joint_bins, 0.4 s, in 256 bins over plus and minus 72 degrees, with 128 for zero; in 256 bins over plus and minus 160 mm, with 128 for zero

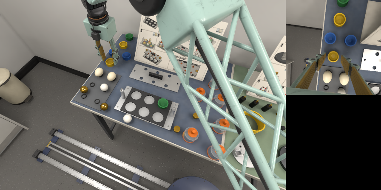R joints 34 52 70 0 58 56, 831 -538 43, 0 0 -100, -100 0 0, 70. Torso joints 59. Base. Camera 404 -31 680, 20 -47 -86, -92 -39 0

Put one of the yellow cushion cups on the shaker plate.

128 129 129 128 126 128 101 128 128 128 128
